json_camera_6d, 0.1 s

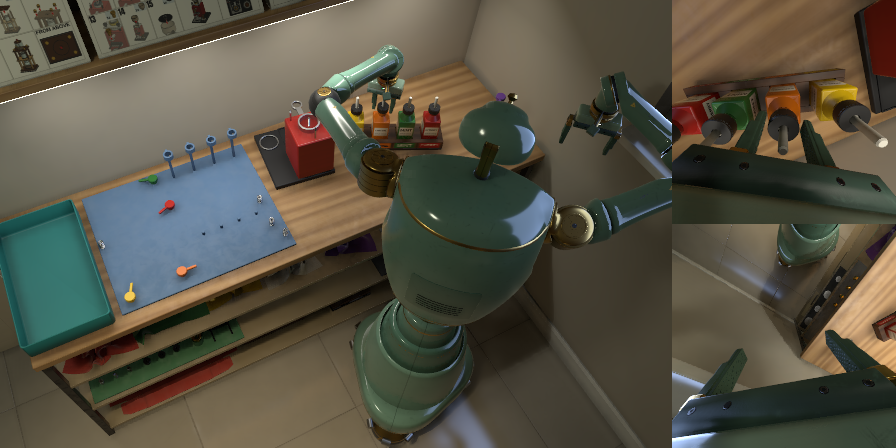R 693 -223 1699, -4 55 83, -95 -29 15, 110. L 157 -393 2043, -4 55 84, -95 -27 13, 49. Base. Camera 2451, 4 -55 -83
{"right": {"position": [0.693, -0.223, 1.699], "rotation": [-0.324, 0.782, -0.532, -0.945, -0.290, 0.150], "gripper": 0.110}, "left": {"position": [0.157, -0.393, 2.043], "rotation": [-0.294, 0.793, -0.533, -0.955, -0.267, 0.129], "gripper": 0.049}, "base": [0.000, 0.000, 0.000]}

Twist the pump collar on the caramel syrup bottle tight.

{"right": {"position": [0.693, -0.223, 1.699], "rotation": [-0.325, 0.782, -0.532, -0.945, -0.290, 0.150], "gripper": 0.110}, "left": {"position": [0.158, -0.393, 2.043], "rotation": [0.179, 0.824, -0.538, -0.983, 0.127, -0.132], "gripper": 0.049}, "base": [0.000, 0.000, 0.000]}
